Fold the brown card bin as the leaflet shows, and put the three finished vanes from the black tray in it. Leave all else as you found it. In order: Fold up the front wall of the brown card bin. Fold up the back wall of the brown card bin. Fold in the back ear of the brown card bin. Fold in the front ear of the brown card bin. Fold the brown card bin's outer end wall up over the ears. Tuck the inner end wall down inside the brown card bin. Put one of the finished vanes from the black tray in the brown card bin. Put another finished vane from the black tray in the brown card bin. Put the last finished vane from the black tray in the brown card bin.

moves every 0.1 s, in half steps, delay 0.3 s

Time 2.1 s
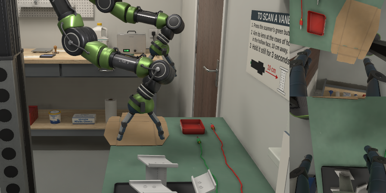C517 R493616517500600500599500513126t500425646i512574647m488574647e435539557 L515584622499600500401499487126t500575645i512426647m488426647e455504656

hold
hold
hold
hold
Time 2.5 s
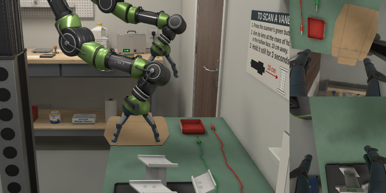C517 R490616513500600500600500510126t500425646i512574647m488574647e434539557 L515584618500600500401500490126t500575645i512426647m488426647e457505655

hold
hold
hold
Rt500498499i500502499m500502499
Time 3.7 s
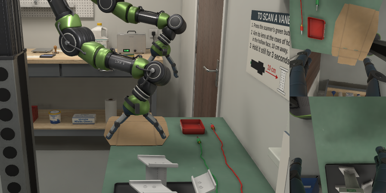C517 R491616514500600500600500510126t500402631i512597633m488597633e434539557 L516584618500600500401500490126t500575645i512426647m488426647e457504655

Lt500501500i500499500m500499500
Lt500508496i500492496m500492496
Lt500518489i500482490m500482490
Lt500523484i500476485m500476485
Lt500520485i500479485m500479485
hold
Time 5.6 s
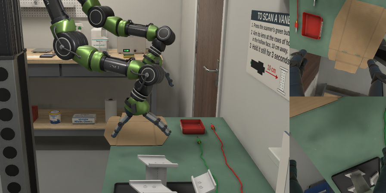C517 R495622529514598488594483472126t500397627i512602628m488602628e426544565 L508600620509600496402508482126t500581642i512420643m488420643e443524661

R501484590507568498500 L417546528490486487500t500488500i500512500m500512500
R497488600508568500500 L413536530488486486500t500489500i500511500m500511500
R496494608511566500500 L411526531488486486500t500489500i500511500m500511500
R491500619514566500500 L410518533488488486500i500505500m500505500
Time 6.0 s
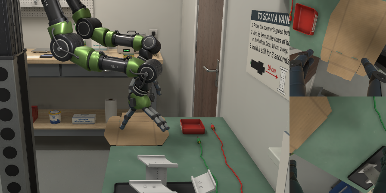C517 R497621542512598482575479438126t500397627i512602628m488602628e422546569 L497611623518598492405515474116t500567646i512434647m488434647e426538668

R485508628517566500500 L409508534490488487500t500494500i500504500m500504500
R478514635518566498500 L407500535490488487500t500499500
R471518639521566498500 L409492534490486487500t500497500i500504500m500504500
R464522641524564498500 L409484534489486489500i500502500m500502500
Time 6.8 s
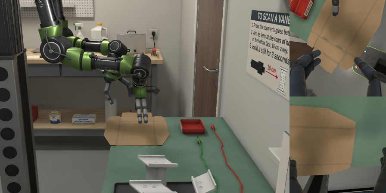C517 R492623583500600493508493401126t500397627i512602628m488602628e408549577 L467615633535592484413525457083t500550646i512450647m488450647e386550687

R500502500
R499500499501500499500
hold
hold
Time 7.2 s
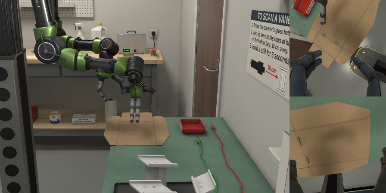C517 R489624593500600499493499400126t500397627i512602628m488602628e404550578 L461613636537591483415526454078t500548646i512452647m488452647e379550691

hold
R496498501 L496500501
L496500501
R497498500
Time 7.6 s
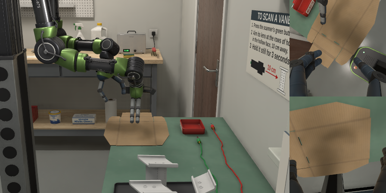C517 R489624593500600500493500400126t500397627i512602628m488602628e403550578 L462614635537591483415526454079t500549646i512452647m488452647e379550691

hold
hold
R498536493 L491516494
R498574484 L486534489
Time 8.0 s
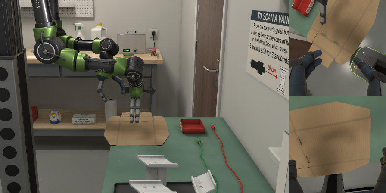C517 R489624593500600500493500400126t500397627i512602628m488602628e403550579 L461614636537591483415526454080t500549646i512452647m488452647e378550691

R498602479 L479550485499498501500
R500602477500498500500 L480552483
R500582486 L478554482
R498560493 L480550483
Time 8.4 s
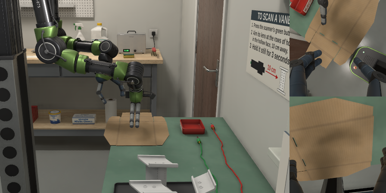C517 R489632591500600500493500400126t500397627i512602628m488602628e405550578 L460617635537591483415526454080t500549646i512452647m488452647e378550691

R497544500 L483536489
R497536500 L490522496
R497524500 L496536499500500497500
Rm500499501 L503564500
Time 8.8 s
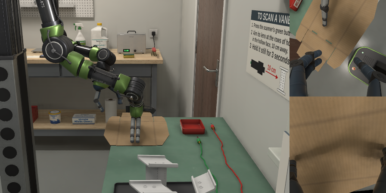C517 R489646589500600500494500400126t500397627i512602628m488602628e412549577 L457626632537591483415525453080t500549646i512452647m488452647e378550692

Ri500499501 L507588498500500494500
L513590498
Rt500502502m500498502 L528566500
Ri500498502m500497502 L541530501
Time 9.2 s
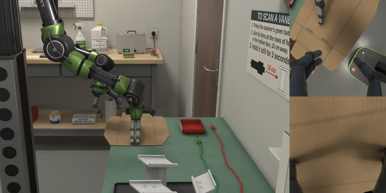C517 R489647589501600500494500400126t500396626i512603628m488604627e414548577 L456634631538591483416526453080t500549646i512452647m488452647e380550691

Ri500497502 L544486498
Rm500496503 L534456494501500504500
Rt500504503 L532438492500500508500
Ri500497502 L539432491499498510500
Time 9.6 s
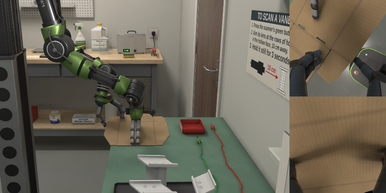C517 R489647589501600500494500400126t500395625i512604627m488604627e414548577 L461644631540590483416528453080t500549646i512452647m488452647e386550687

Rt500505504 L554438491499498510500t500495500
L565446490499498510500t500493500
L578462492499498510500t500492500
L582478496500498508500t500491501
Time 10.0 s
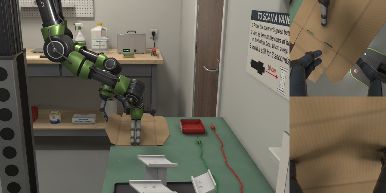C517 R490647589501600500493500400126t500396626i512603628m488603628e414548577 L465635631536592483415524453085t500554645i512452647m488452647e388550686

Rt500504503m500496503 L581496497500498506500t500491501
Rt500505504 L575504500t500491501
L571496502t500491501
L569484506501498493500t500491501
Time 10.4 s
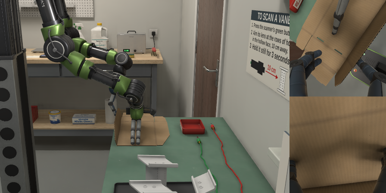C517 R490647589501600500493500400126t500396626i512603628m488603628e414548577 L476629630530594482414519453084t500553645i512452647m488452647e398549682

L571482507500498486500
L565498510500498483500t500491500
Rm500495503 L538528509500500492500
Rt500506504 L506552506501500504500t500498500
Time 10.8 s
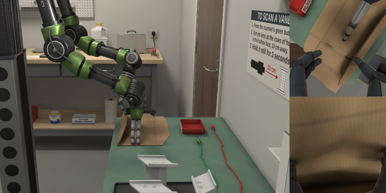C517 R490647589501600500493500400126t500396626i512603628m488603628e414548577 L487628630530594482414519453080t500550646i512452647m488452647e409546678

R492516500i500496503 L470554502502500518500t500505500
R492512500t500506504 L448544499500500528500t500506500
R492506500t500505504m500495503 L434530500501500534500t500505500
R493500499 L431522500501500534500
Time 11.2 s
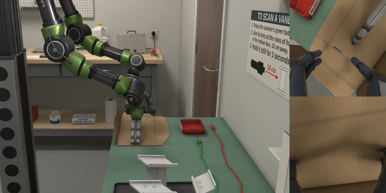C517 R490647589501600500493500400126t500397626i512603628m488603628e414548577 L493633632533593482414522453074t500543646i512452647m488452647e415544677

R492500500 L448512499499500524500
Rm500498502
Rt500502502i500499501m500499501
Rm500500501
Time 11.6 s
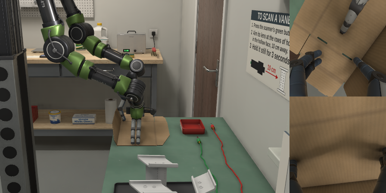C517 R490646589500600500494500400126t500399628i512601629m488600630e413549577 L483639632516597483412506453079t500549646i512452647m488452647e418543676

Rt500501501m500499500
R494504500500498500500i500499501 L494498500501500501500
R496504501500484500500m500499500 L480498489503500500500
R497504506500468500500t500501500i500501500m500501499 L461498479506500497500t500501499
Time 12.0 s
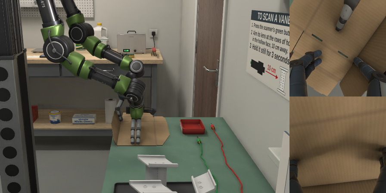C517 R490646589500600500494500400126t500399628i512601630m488601630e412549577 L480639632513598482412503453079t500549646i512452647m488452647e417543676

R497504509500456500500t500501500 L447498471504498496500
R499504510501452501500t500499500m500502499 L443498467506498494500
R497504509500450500500i500499500m500502499 L447498463504496499500
R499502510499450501500t500499499i500499500m500502499 L450498460504496499500t500503500
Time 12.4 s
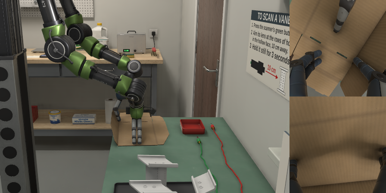C517 R490646589500600500504500400126t500399628i512602629m488600630e414548577 L477639630513598484412504453079t500548645i512452647m488452647e415544676

R500502511499450501500i500499500 L453500460501490501500
R499502513499452501500t500501500m500499501 L453500460501484501500
R499500513500452500500 L454502461499472504500
R497500514500452500500m500498501 L454502464497462506500
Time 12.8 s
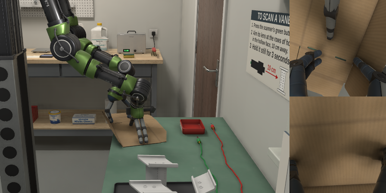C517 R490646590500600500532500405126t500397627i512602628m488604628e419547577 L468639623515598487413507451079t500548645i512452647m488452647e407547676

R497502514500452500500 L457502464496456504500t500504501
R497502514499452501500t500499499 L458502462494454503500
R497502514499452501500 L463502461494454503500
R497502517499452501500i500501499 L464502460496452501500t500504500
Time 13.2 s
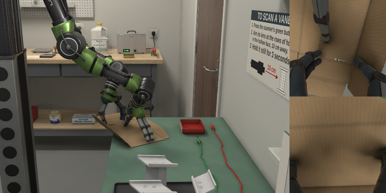C517 R490646592500600501557500418126t500398628i512602629m488603628e425545578 L461639617514598490423505437078t500548645i512452647m488452647e401548677

R496502518500452500500t500498499 L470502457497452503500
R495502517500452500500 L474500455497452500500t500504499
R492502517500452500500t500500499 L478500454497452500500
R492500517499450501500t500501500i500501499 L481498454499452499500
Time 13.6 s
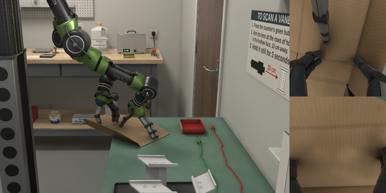C517 R490646595500600500578500437126t500398627i512602629m488602629e430543580 L455639610515598492443502418079t500549646i512452647m488452647e396549679

R490500519499450501500m500501499 L484498454499452499500
R490502519499450501500 L488498452500452500500
R490502519500452500500t500499499i500502499 L491500452500454500500t500501500
R490502516500454500500i500502498 L494498455499456499500
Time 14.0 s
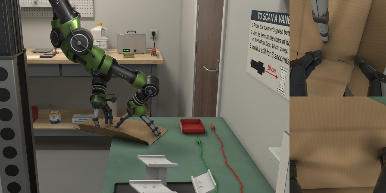C517 R489646597501600500592500461126t500398627i512602629m488602629e433542583 L451639603517599496468502405082t500551645i512452647m488452647e393549679

R492506511500468500500i500501499m500501499 L495492476497470500500t500501500
R496508507500482500500t500499498i500499500 L497484503494484500500t500501500
R496512504 L498474537487502502500
R496514501t500498498i500499500m500501499 L500468564477510500500t500499500
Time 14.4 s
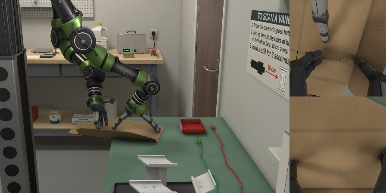C517 R488646600500600500599500487126t500398627i512603628m488602629e435541585 L450639595517598501495502400081t500550645i512452647m488452647e394549675

R496516501 L501468582472512500500t500498500
R496518501 L506470592472508500500
R494518500 L509474595475504500500
Ri500501500 L509476597476502502500
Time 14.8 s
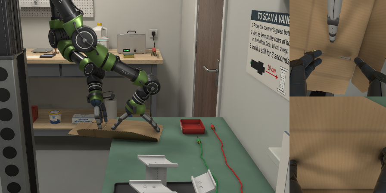C517 R488647601500600501600500491126t500398627i512602629m488603628e437540586 L450635600516598493495493400082t500551645i512452647m488452647e390550681

R493518499i500501499 L509478597476500502500
R493520499 L510478599476500502500
L510480599476500502500
R493520499i500499501 L510480590477500500500
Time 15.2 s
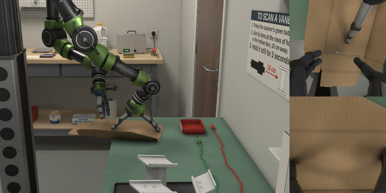C517 R488647601500600501600500491126t500396626i512604627m488603628e437540586 L451630616515596477493478403080t500549645i512452647m488452647e379550692

Rm500499500 L507486562484500499500
Rt500501500i500498501 L503492531
Ri500497502m500499501
hold
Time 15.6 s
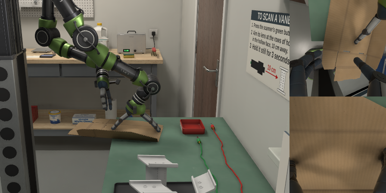C517 R488647601500600501600500491126t500396626i512604627m488603628e438539587 L452626632515592463493464407080t500549645i512452647m488452647e370549693

Rt500501500
hold
hold
Ri500497502m500498502 L504500499
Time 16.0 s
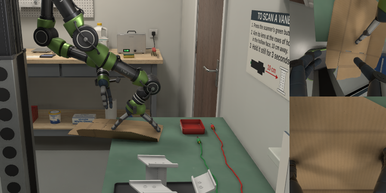C517 R488647601500600501600500491126t500397626i512603628m488604627e438539587 L452626635515591462493462408080t500549645i512452647m488452647e368549693

L507502498
Rm500497502 L507502498
Ri500496503m500496503
Rt500501500
L503500500
Rm500496503
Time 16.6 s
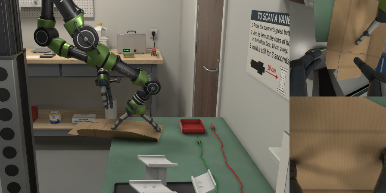C517 R488647601500600501600500491126t500397626i512603628m488604627e438539587 L453626634515591462493462408080t500549645i512452647m488452647e369549693

Ri500496503
R493514499
R492504500i500495503m500495503
R480502500 L501500496499506501500
R465502499i500496503m500496503 L501500493499512501500
R452506498 L501500490500516500500
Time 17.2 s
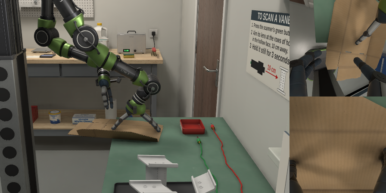C517 R488647601500600501600500491126t500397626i512603628m488603628e438539587 L453626634515591462493462408080t500549645i512452647m488452647e369549692

R445508497t500497497m500499500 L498500490500518500500
R460516498t500496496i500499500m500499500 L498500493500514500500
R483524497t500495496i500499500
R499526499t500494495i500501500m500501499
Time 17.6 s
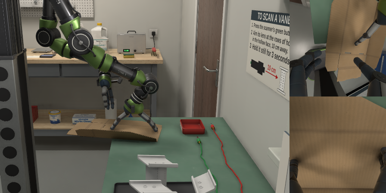C517 R485646601500600501600500492126t500401629i512600630m488600630e431543586 L454626634513591461488462408080t500549645i512452647m488452647e371550692

L501500499
Rt500497497i500501499m500502499
R494522497
Rm500502499
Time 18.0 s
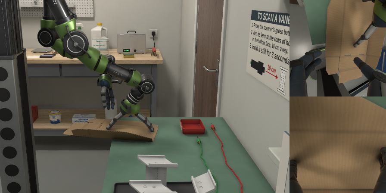C517 R482646601501600501600499492126t500397627i512600630m488600630e428544585 L453626633510591460482462409080t500549645i512452647m488452647e374550691

Rt500499499 L501502499
Ri500500501 L500524497
Rt500501500 L500554497499500501500
Rt500501501m500498502 L500580494496500501500
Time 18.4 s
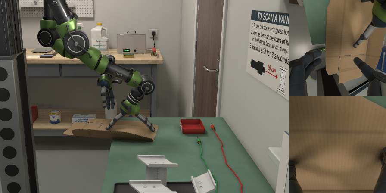C517 R482647601501600501600499492126t500395625i512602629m488603628e429544585 L453626633510591460483462409080t500549645i512452647m488452647e374550691

Rt500501501i500496503m500496503 L501586493
L498572482497500500500
Rt500502502i500495504m500495504 L495548468497500500500
R491518497499500501500i500495503 L494510460500500500500
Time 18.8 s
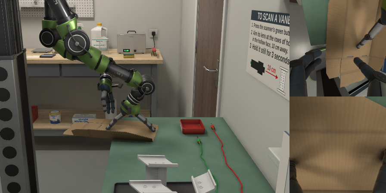C517 R482647601500600501600500492126t500396626i512606626m488605626e430543586 L453633632510591459483461410080t500549645i512452647m488452647e377550690

Rt500504503i500495503m500496503 L497478463
Rt500505504m500496503 L500452469504500499500
Rm500496503 L501440470507500498500
Rt500505504 L502438463508500497500i500505500
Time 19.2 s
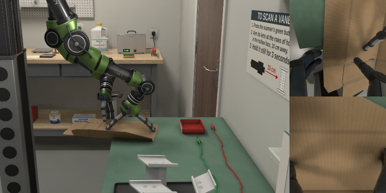C517 R483647601501600501600499492126t500394624i512603628m488603628e429544585 L453643628509590457483459410080t500549645i512452647m488452647e384550689

Rt500506504 L501442453510500498500i500508500m500505500
L498452442511500497500i500510500m500507500
Rt500506504 L495464434511500497500i500511500m500508500
Rt500505504i500496503 L492480428513502496500i500511500m500508500
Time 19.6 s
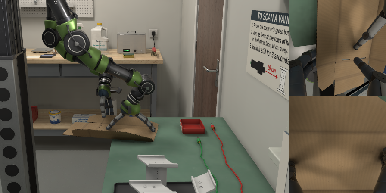C517 R483647601501600500600499492126t500395625i512603628m488603628e429544585 L452635623510591461483463409086t500549645i512445646m488447646e380550690

Rm500495504 L490494427514502497500i500511500m500509500
L490508429514502497500i500511501m500509500
Rt500506504i500495503 L492516436514500497500m500509501
Rm500494504 L494514455i500509501
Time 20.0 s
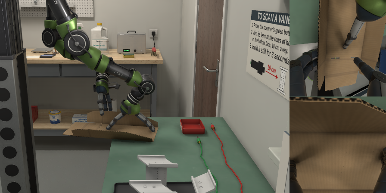C517 R482647601500600500600500492126t500397626i512603628m488603628e429543586 L451628614512594468483470406084t500549645i512449646m488448646e380550691

L498508473504500499500m500509501
Ri500495503m500494504
Rt500506504m500494504 Li500505500m500509500
Li500503500
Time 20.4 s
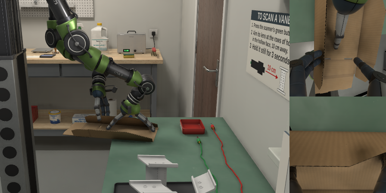C517 R482647601500600500600500492126t500397626i512603628m488603628e429544586 L450630604513596476482478404080t500549645i512454647m488450646e385550687

L501500499500500500500
Li500502500
Li500501500
Li500499500
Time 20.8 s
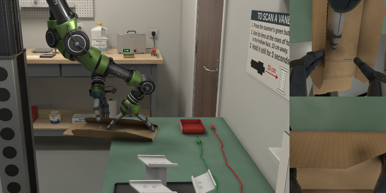C517 R482647601500600500600500492126t500397626i512602628m488603628e429544586 L450631604513596477482479404078t500549645i512456647m488452647e385550687

Lm500508500
Lt500508500i500489500m500499501
Rm500494504 Lt500516500i500481500m500488502
Lt500523500i500473499m500476501
Rt500506504 Lt500523497i500476496m500471496
Lt500524491i500475491m500467486
